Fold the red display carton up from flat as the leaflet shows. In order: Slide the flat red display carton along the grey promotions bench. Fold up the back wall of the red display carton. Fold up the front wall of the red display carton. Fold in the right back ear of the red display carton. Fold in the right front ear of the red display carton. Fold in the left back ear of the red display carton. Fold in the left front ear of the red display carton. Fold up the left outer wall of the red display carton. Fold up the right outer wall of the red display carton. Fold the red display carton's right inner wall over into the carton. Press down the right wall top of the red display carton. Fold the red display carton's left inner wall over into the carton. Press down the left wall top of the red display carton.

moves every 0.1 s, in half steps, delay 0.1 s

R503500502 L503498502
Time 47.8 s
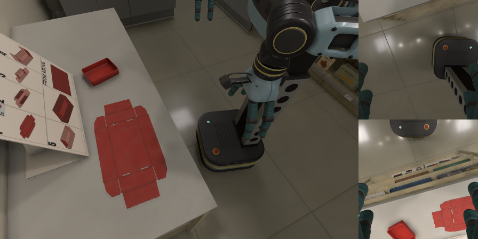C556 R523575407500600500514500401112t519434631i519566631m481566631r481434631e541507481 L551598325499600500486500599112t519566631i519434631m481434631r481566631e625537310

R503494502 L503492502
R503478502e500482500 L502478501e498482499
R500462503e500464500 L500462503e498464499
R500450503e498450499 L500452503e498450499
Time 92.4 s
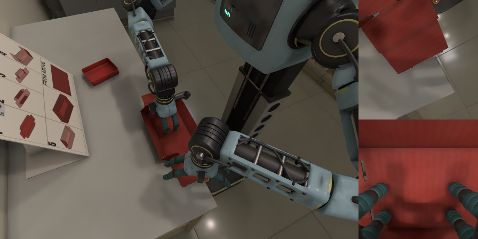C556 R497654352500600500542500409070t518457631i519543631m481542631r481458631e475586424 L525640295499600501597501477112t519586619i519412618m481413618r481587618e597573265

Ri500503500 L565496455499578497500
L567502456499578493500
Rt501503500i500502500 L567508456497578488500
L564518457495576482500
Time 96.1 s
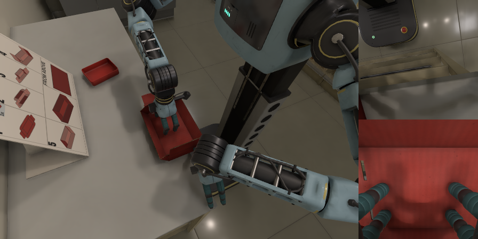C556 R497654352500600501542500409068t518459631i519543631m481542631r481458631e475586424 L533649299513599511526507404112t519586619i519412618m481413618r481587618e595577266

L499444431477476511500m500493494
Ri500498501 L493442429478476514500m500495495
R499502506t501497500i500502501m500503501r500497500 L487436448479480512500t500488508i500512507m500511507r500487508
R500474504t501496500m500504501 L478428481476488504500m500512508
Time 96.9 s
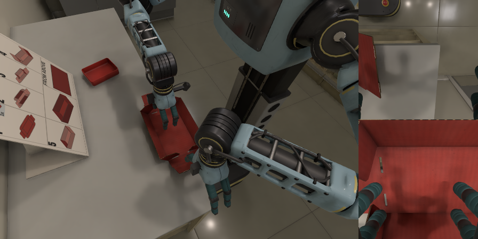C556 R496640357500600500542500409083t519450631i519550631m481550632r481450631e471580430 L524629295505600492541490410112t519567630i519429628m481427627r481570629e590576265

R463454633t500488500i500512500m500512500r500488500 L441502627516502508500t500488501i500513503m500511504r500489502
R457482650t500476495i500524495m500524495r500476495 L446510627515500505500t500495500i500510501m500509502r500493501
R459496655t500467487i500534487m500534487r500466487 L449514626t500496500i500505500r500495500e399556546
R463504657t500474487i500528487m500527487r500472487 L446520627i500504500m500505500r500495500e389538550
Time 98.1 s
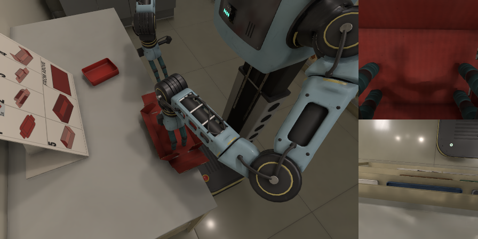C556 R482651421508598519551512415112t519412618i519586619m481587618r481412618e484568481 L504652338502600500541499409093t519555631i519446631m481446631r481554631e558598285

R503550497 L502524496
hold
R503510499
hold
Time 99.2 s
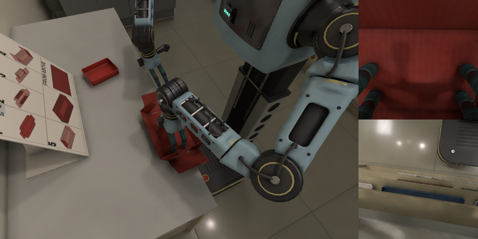C556 R482658420510597520553512416112t519412618i519586619m481587618r481412618e482571478 L503654338501600500541500409093t519555631i519446631m481446631r481555631e558598285

Li500498500
Lm500498500r500501500
hold
R502500496 Lt500499500
R508500488
R513500477
R511494476496498498500 Li500498500
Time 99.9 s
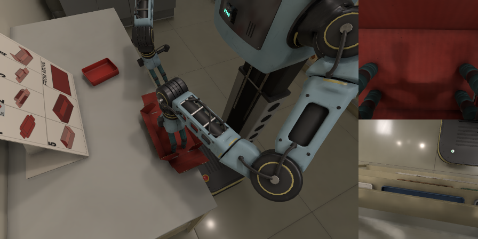C556 R483658419510597520553512416112t519412618i519586619m481587618r481412618e482572477 L503654338501600500541500409094t519555631i519445631m481445631r481555631e558598285

R505488480493496497500
R500482485490494493500 Lr500502499
R501480483486494491500m500503498 Lm500498500
R504484478484494491500m500505497
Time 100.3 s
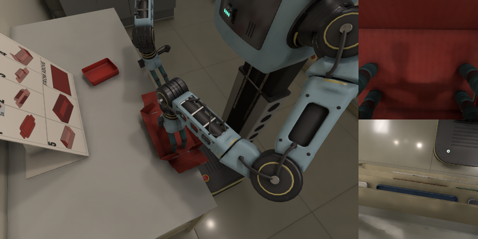C556 R484656416512598517555507417112t519412618i519586619m481583621r481412618e482571477 L503654338501600500541500409094t519555631i519445631m481445631r481555631e558598285

R508488473484494488500m500506495 Lt500499500i500497500
R511494466485494489500m500506496e493496492
R513496458489494491500m500506495
R513498453494494495500
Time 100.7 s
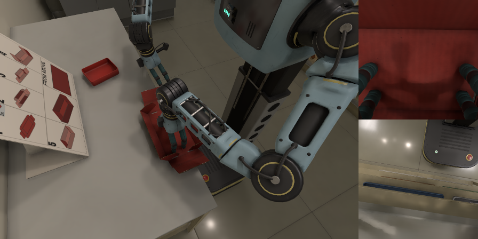C556 R485654411518598508558496419112t519412618i519586619m481588618r481412618e481571477 L504654338501600501541500409094t519555631i519445631m481445631r481556631e558598285

R513498453496492498500
R515496454496494498500 Lr500500501
R517496453496498498500
R519494454495500497500
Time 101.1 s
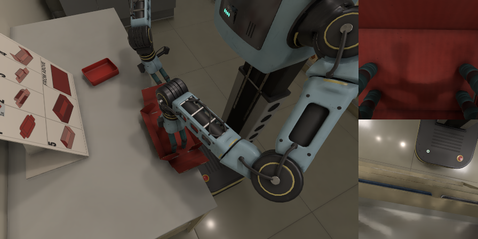C556 R487654403519598506561493421112t519412618i519586619m481588618r481412618e478574471 L504654338501600501541500409094t519555631i519445631m481445631r481556631e558598285

R520492456 Lr500499500
R518488462496500498500
R513486473498502499500
R501478498499510506500
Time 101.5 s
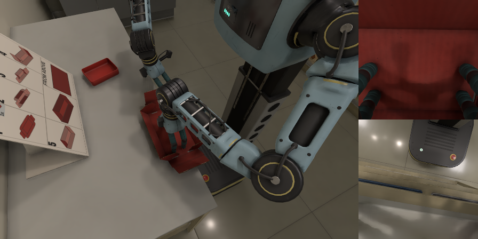C556 R491652396520598504561490421112t519412618i519586619m481587618r481412618e476575467 L504654338501600501541500409094t519555631i519445631m481444631r481556631e558598285

R486466526500518513500
R466454546502522521500
R450446552504524524500 L503510499t500503501i500495500m500496500r500502501
R441444548505524527500 L502488501t500504501i500494500
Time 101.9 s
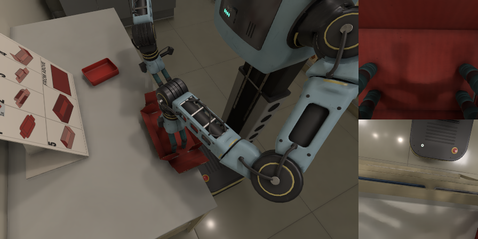C556 R487646400512599502553496415112t519412618i519586619m481588618r481412618e479570474 L504654338501600501541500409094t519555631i519445631m481444631r481556631e558598285

R441446543504524526500t500506503i500494504m500494503r500504502 L503460503500498500500t500507500i500491499m500493499r500505500
R450454528502516519500t500512508i500487508m500488508r500511506 L504422502502488501500t500507499i500492499m500492499r500507500
R466466517500508509500t500512508m500487508r500511506 L506400496500474500500t500507500i500494500m500493500r500508500
R481484509492502498500t500511507i500490506m500489507r500510506 L508414493500454500500t500516493i500486493m500484493r500517493
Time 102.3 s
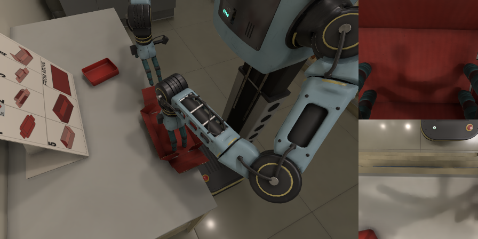C556 R476637407499600503542503409112t519420623i519579624m481581622r481418622e482565480 L504645338501600501545500411111t519562631i519435631m481436631r481562631e557596284

R490500507484500492500t500514506i500488506m500486507r500513508 L508442493500440500500t500527484i500475485m500474485r500527484e490482489
R497516501475500488500t500514505i500489505m500488506r500512507 L509470491500430500500t500527483i500474483m500474483r500528482e496486489
R502528496467500485500t500511503i500490504m500489504r500512505 L509484489498428499500e498484486
R506534492464500483500t500514501i500490502m500490502r500512502 L511494490500428500500m500491493e505490489
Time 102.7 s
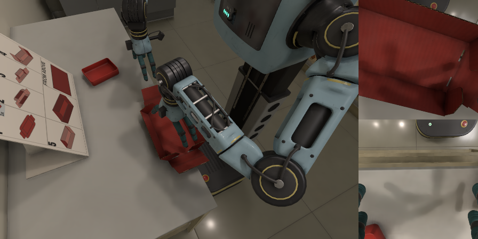C556 R475638407504600493542492410112t519437631i519566630m481567630r481432630e486563485 L505636337500600501574500432112t519591616i519411617m481411617r481589617e556594282

R510536487463500485500t500513501i500487501m500487501r500512501 L510500492500428500500r500503497e507496494
R512536479463500485500t500512500i500488500m500488500r500512500 L509504491500428500500
R514532474463500485500t500511500i500490500m500489500r500511500 L508506493500428500500
R515528467463502485500t500510500i500490500m500489500r500511500 L508508493500428500500
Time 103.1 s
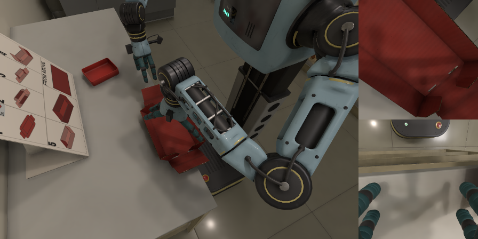C556 R476643405513596474540471413087t519450632i519554632m481554632r481444631e489563488 L506635336500600501594500465112t519595613i519407614m481406613r481594613e558594281

R518522462463502485500t500511500i500489500m500489500r500511500 L508510493500428500500
R517512457466502487500t500511500i500490500m500489500r500511500 L508516493500428500500
R517504457474500490500t500511500i500490500m500489500r500511500 L507520494500430500500
R514498469484500492500t500512500i500489500m500489500r500511500 L507522494500438500500
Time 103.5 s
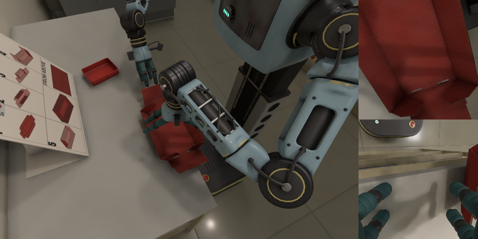C556 R479647397522585452535448423059t519465631i519541632m481540631r481459631e490565488 L508638334500600501599500514112t519595613i519406613m481405613r481593614e562598283

Rt500512500i500489500m500488500r500512500 L506520496500452500500
Rt500506500i500488500m500488500r500512500 L503514497500470500500
Rt500504500i500488500m500489500r500512500
Rt500510497i500487497m500487497r500512497
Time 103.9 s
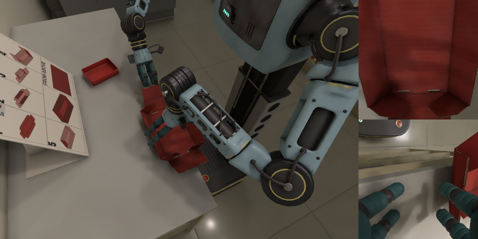C556 R480647394524582448534443425035t519477632i519528632m481527632r481472632e489566487 L508641334500600501591499541112t519595613i519406613m481405613r481593614e564600285

Rt500502499i500495499m500496499r500505499
R503500499t500499500i500498500m500499500r500502500
hold
hold
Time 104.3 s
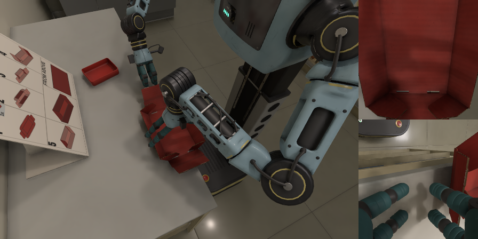C556 R480647394524582448534443425025t519480631i519521631m481521631r481479631e489566487 L508641334500600501591500541112t519595613i519406613m481405613r481593614e564600285

R504500500 L505500498
hold
R504500500 L505500498
hold
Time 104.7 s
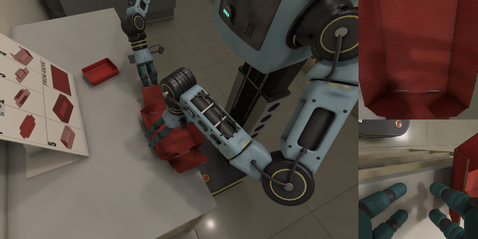C556 R480647394524582448534443425026t519479631i519521631m481521631r481479631e489566487 L508641334500600501591500541112t519595613i519406613m481405613r481593614e564600284

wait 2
R505498494 L503520497
R510498487 L503540497
L503556497
L503554499t500494504i500506504m500506504r500494504
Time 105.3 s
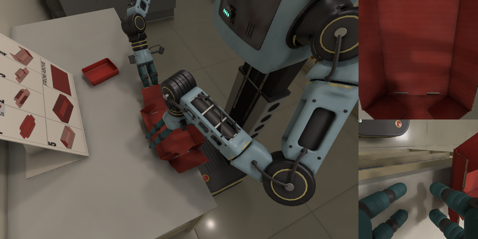C556 R481647393524582448534443425026t519479631i519521631m481521631r481479631e489567487 L509645333500600501591499541112t519595613i519406613m481405613r481593614e566601285

L502536501
L502512501t500489507i500511507m500511507r500489507
L502504501t500498502i500507505m500506504r500493505
R501500498 L503504499
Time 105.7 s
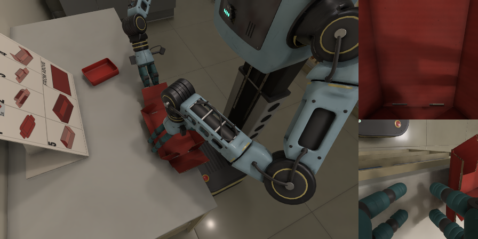C556 R482647393524582448534443425026t519479631i519521631m481521631r481479631e489567486 L509650334500600501591500541112t518587618i519412618m481412618r481587618e566602285

L503500499
L504496500m500501501
L504494502t500499501m500502503
L504492502r500496503
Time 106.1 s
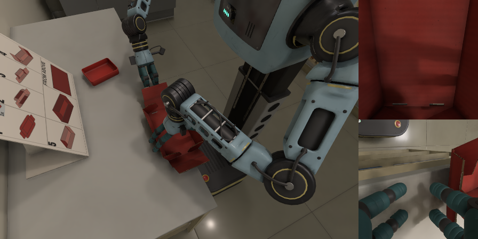C556 R481647393524582448534443425026t519479631i519521631m481521631r481479631e489567486 L509650334500600501591500541112t518589618i519414619m481414619r481586619e566602285

Lt500497502i500505503m500505503r500494504
L503500499i500505503
Lm500504502
Lt500498501i500504503m500504502r500496503
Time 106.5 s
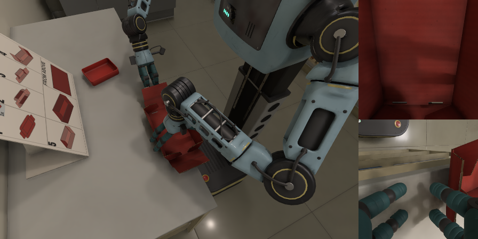C556 R481647393524582448534443425026t519479631i519521631m481521631r481479631e489567486 L509649334500600501591500541112t518586620i519417621m481417621r481583621e566602285

Lt500498501r500495503
hold
hold
hold
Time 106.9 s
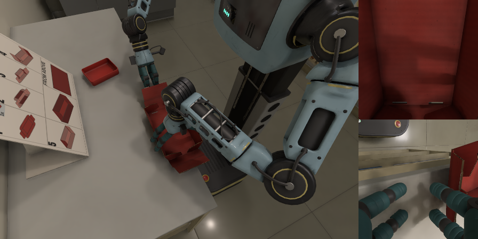C556 R481647393524582448534443425026t519479631i519521631m481521631r481479631e489567486 L509649334500600501591500541112t518584621i519419622m481419622r481582622e566602285

R501498503 L501502498
R501498507 L502502496
R501498507
hold
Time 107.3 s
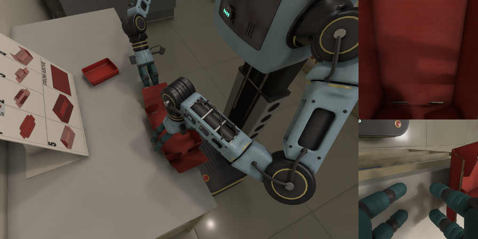C556 R481647393524582448534443425026t519479631i519521631m481521631r481479631e489566487 L508649334500600501591500541112t518584621i519419623m481419622r481581622e566602285

Lt500497501i500505502m500505502r500494503
hold
Lm500504502
hold
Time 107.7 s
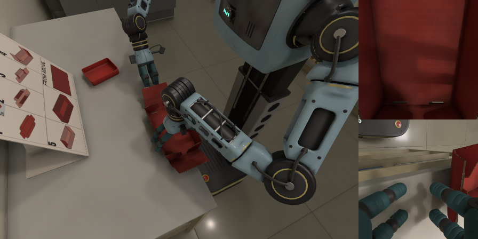C556 R481647394524582448534443425026t519479631i519521631m481521631r481479631e489566487 L508649333500600501591500541112t518581622i519422624m481422623r481579623e566602285

Lr500496502
Li500502501
L503500499
hold
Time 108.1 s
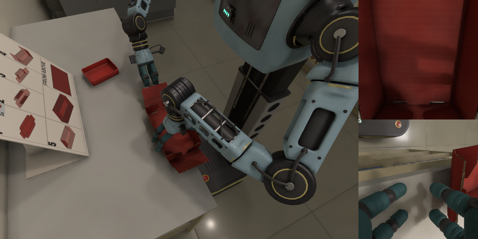C556 R481647394524582448534443425026t519479631i519521631m481521631r481479631e489566487 L508649333500600501591500541112t518581622i519423624m481422624r481578624e566602285

hold
Lt500494503i500507503m500507503r500492504
hold
Li500506503m500506503
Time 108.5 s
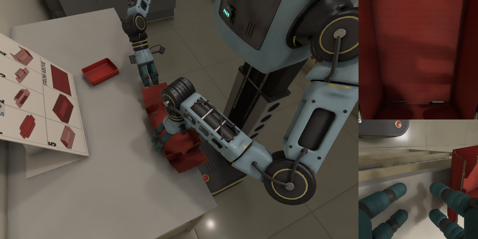C556 R481647394524582448534443425026t519479631i519521631m481521631r481479631e489566487 L508649333500600501591500541112t518579623i519424624m481423624r481577624e566602285

hold
Li500503502
hold
hold
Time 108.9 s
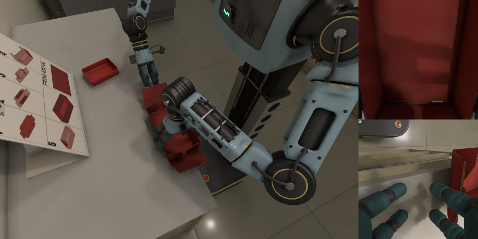C556 R481647394524582448534443425026t519479631i519521631m481521631r481479631e489566487 L508649333500600501591500541112t518575625i519427626m481427626r481573626e566602285

L503500497
L503496497
Lm500502501
Lt500498501i500504502m500503502r500495503
hold
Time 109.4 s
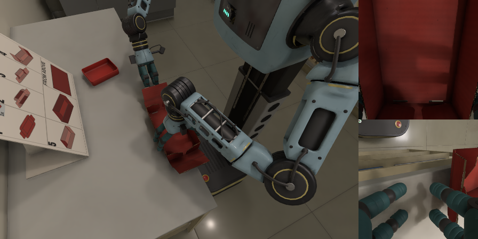C556 R481647394524582448534443425026t519479631i519521631m481521631r481479631e489566487 L509648333500600501591500541112t518575625i519428627m481428627r481572627e566601285

Lt500498501m500503501
Lt500498501i500503501m500503501r500495502
Li500503502
Lt500494504i500508504m500507504r500491504
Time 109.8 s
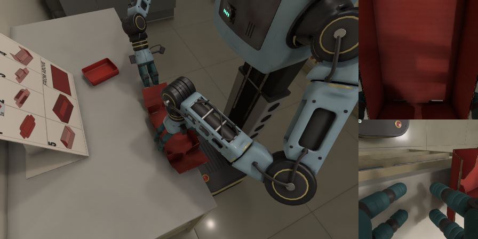C556 R481647394524582448534443425026t519479631i519521631m481521631r481479631e489566487 L509648333500600501591500541112t518572626i519431628m481431628r481570628e566601285

hold
hold
L502504501
R501500498
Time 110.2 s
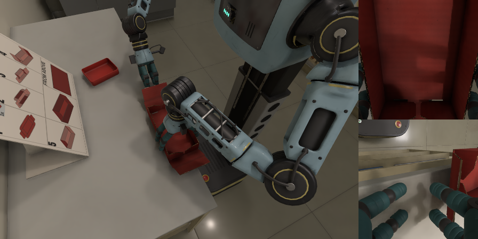C556 R481647394524582448534443425026t519479631i519521631m481521631r481479631e489566487 L509648333500600501591500541112t518567630i519435631m481435631r481566630e566601285

L499504502
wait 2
L502504501r500495502
Lt500501500i500501500m500501500r500497501
Lt500502499i500498499m500498499r500499500
Lt500502499i500497499m500497499r500500501
Lt500499500i500502501m500501501r500497502
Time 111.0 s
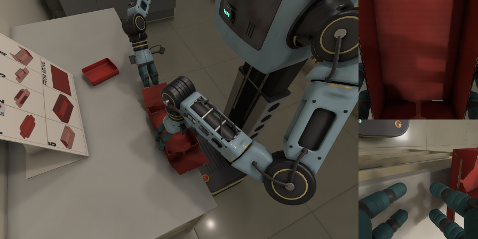C556 R481647393524582448534443425026t519479631i519521631m481521631r481479631e489566487 L508648333500600501591500541112t518569629i519434630m481434630r481567630e566602285

Lt500498501i500505502m500505502r500494503
Lt500494503i500508504m500508504r500490504
Lm500508503
Lm500507502
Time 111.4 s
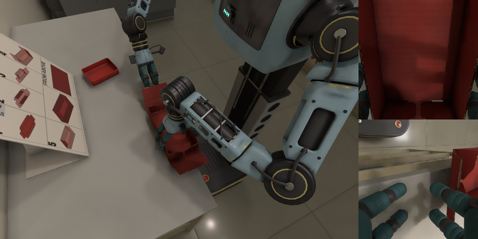C556 R481647394524582448534443425026t519479631i519521631m481521631r481479631e489566487 L508648333500600501591500541112t518567630i519434631m481434631r481567631e566601285

Lt500497501i500507502
Li500508502
R497498497 L497504497m500506502
R490498489 L488504492i500507502r500491503
R478498481 L475506486499498502500i500506502r500490503
R463498474 L464506481
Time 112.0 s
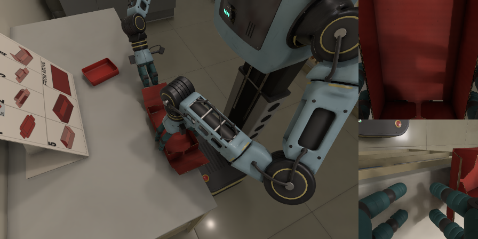C556 R480647393524582448534443425026t519479631i519521631m481521631r481479631e488567486 L507648333500600501591499541112t518567630i519436631m481435631r481567630e565601285

R453500474 L457506478m500505502
R447502476 L452506476i500505502
R462502474497498501500 L459508479
R486498467492500498500
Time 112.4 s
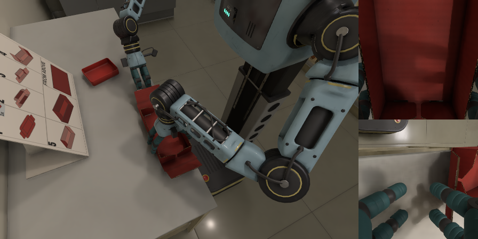C556 R472647388525582448534443426026t519479631i519521631m481521631r481479631e484570481 L500648330500600501591499542112t518567630i519435631m481435631r481567630e561600286

R509494460486500496500 L492506494i500506502
R522492453480500491500
R523492449475500488500
R526496448471500487500 Li500505502
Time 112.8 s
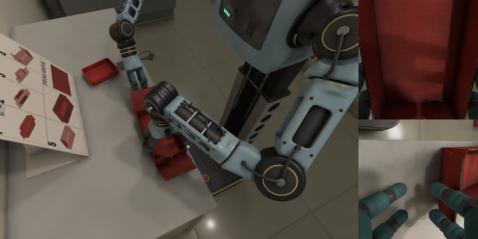C556 R473646381528576441532435431026t519479631i519521631m481521631r481479631e483573478 L498648329500600501591500542112t518568630i519436631m481435631r481567630e560600286

R524494452475500488500
R524488454482500492500
R520484456 Lm500504502
R517480457
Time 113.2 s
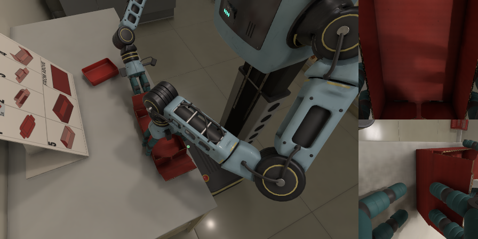C556 R477644373533565432528424441025t519479631i519521631m481521631r481479631e483577476 L498648329500600501591500542112t518568630i519435631m481435631r481567630e560600286

R516484461e486500483
R516490465e486500483
R515498472502502501500e488500483 Lm500506502
R514504475505500504500i500501500 Lr500489504
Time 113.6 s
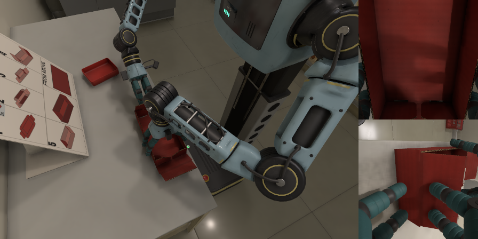C556 R480642366533565431527424441025t519479631i519520631m481520631r481479631e481577472 L498648329500600501591500542112t518568630i519435631m481435631r481567630e560600286

R512508479511500505500m500502501
R508508484518500508500m500503501
R508506488524500511500 Lm500505501
R504504491525500512500 Lr500488504
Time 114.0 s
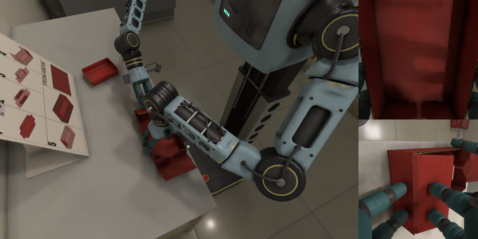C556 R481643363530571436530429436026t519479631i519521631m481521631r481479631e478577468 L498648329500600501591500542112t518568630i519435631m481435631r481567630e560600286

R505502494527500513500
R503502493527500513500m500501500
R503502493529500513500
R503504495529500513500
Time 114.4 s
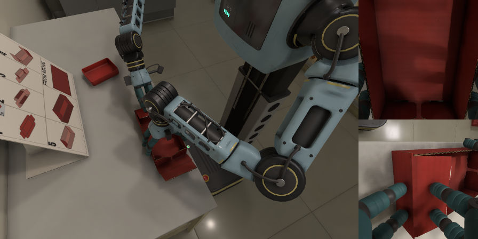C556 R482644363524582448535442426026t519479631i519521631m481522631r481479631e474575463 L498648329500600501591500542112t518568630i519435631m481436631r481567630e560600286

R503506493531500514500
R503508493533500515500
R505510494532500517500m500499500e478492442
R507510494525500522500
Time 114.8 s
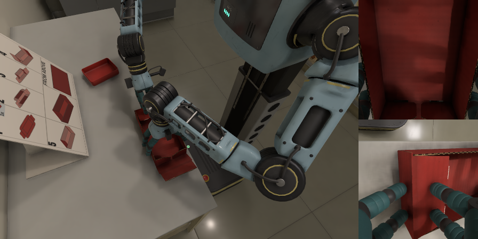C556 R482645362517592464539460417026t519479631i519521631m481522631r481479631e471574455 L498648329500600501591500542112t518568630i519435631m481435631r481567630e560600286

R506510496517502525500
R507510499512502527500 Li500505501
R507510499510502527500
R507512499509502528500 Li500504501
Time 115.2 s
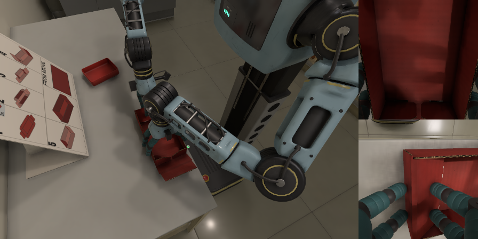C556 R482647362503596474543475413026t519479631i519521631m481521631r481479631e469574449 L498648329500600501591500542112t518568630i519435631m481435631r481567630e560600286

R509512500511504529500 Lt500497501i500503501m500503501r500490503
R509512500510504531500 Lt500498501i500502501m500502501r500491503
R511510501509504528500t500505500m500495500r500505500 Lr500492503
R510510502507504528500 Lt500499501i500501501m500501501r500493503
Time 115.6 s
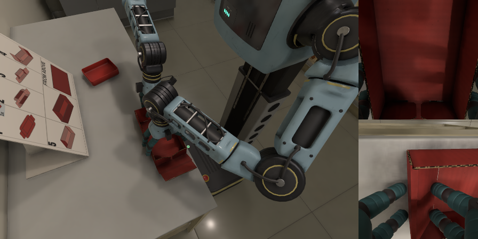C556 R483649362485597479544488411026t519479631i519522631m481521631r481479631e469576443 L498648329500600501591500542112t518568630i519435631m481435631r481567630e560600286

R509508504506504525500t500505500m500495500r500505500 L499506497t500496502i500505502m500506502r500489504
R508506506506506525500t500499500m500495500r500502500
R506504507506504520500m500495500r500499500
R502504510m500494500r500499500 Lm500505502
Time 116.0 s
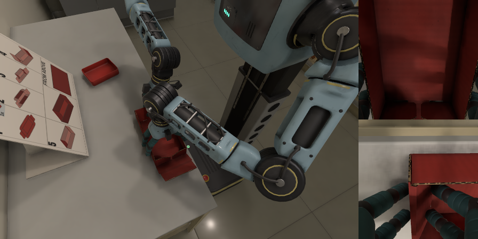C556 R484650363470594483543498410023t519483631i519522631m481516631r481483631e470578439 L498648329500600501591500542112t518568630i519435631m481435631r481567630e560600286

R499502511t500513496i500482494m500482492r500518493
Rt500525488i500465482m500466479r500535480
Rt500531481i500457470m500458465r500542468
Rt500522485i500469477m500463469r500536471
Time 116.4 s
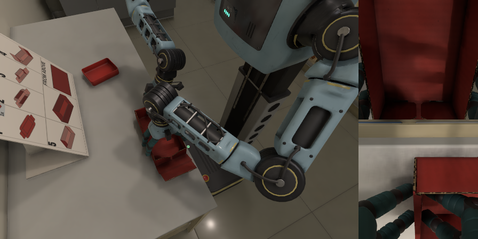C556 R484651364467593485543500410000t519492628i519509627m481508629r481492628e470579439 L498648329500600501591500542112t518568630i519435631m481435631r481567630e560600286

Rt500521487r500535472
Rm500464470
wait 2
Rt500516491i500475484m500470478r500529479 L501484498t500498501i500502501m500502501r500494502
Rt500511495i500483491m500477485r500522487 L496458500498498504500t500499500i500499500m500499500r500499500
